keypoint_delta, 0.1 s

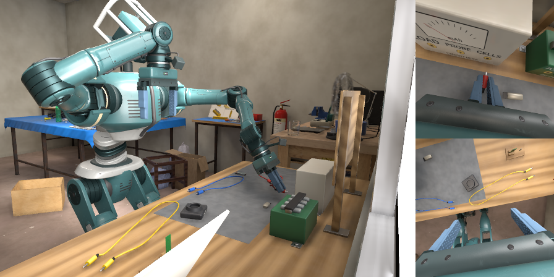R -134 71 818, 0 100 0, -52 0 -85, 110. L 255 331 955, 49 82 -31, -53 0 -85, 11. Base. Camera 375, 0 17 99, 100 -2 0

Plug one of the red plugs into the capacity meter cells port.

L505500498505500508493500490 B500500500
